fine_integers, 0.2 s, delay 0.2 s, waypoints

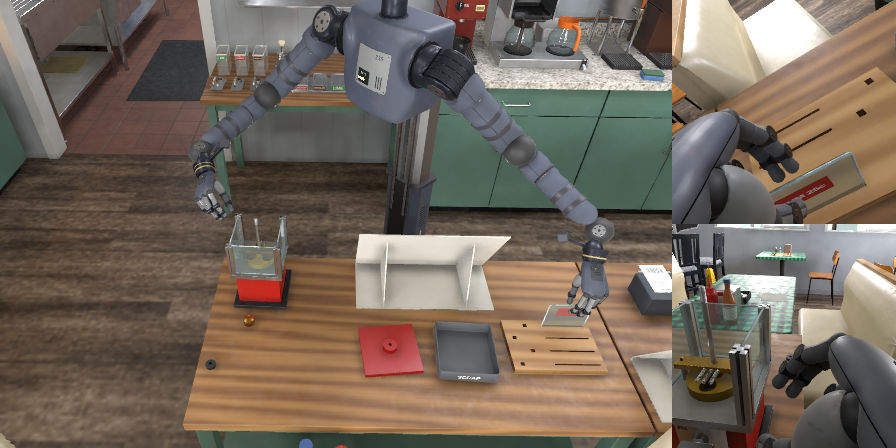R 561 -157 999, -18 65 -74, 79 54 28, 41, tips 15 19 124, 24 75 125, 6 75 125, -10 40 66, -21 39 60. L -9 708 890, 13 -12 -98, -67 -74 0, 22, tips 15 -28 125, 24 -65 125, 6 -66 125, -10 -40 66, -21 -39 60. Base. Camera 1126 972 2000, -51 -56 -65, -75 66 1
56078,-15732,99882,-10794,-23281,-7530,4087,1518,1892,12446,2402,7480,12530,615,7479,12535,-960,3996,6586,-2132,3866,5979,-944,70799,89034,28644,-10963,2565,2201,1511,-2846,12457,2367,-6544,12530,625,-6552,12541,-976,-3992,6586,-2097,-3875,5960,0,0,0

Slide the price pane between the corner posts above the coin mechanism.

56125,-15682,99815,-10794,-23278,-7527,4195,1524,1847,12445,2404,7534,12528,609,7534,12531,-961,3990,6584,-2125,3861,5978,-843,70825,88121,28651,-10960,2523,2172,1522,-2853,12458,2370,-6548,12528,651,-6499,12563,-980,-3990,6575,-2077,-3868,5966,0,17,9
